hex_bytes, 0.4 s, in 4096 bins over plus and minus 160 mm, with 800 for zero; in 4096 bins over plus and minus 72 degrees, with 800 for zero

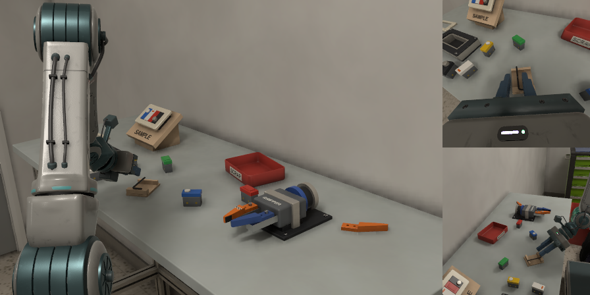R -262 485 1274, 29 57 77, 94 0 -35, 24. Camera 550, -2 33 95, 100 7 0

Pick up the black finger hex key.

74581696B8267FE7E3C88
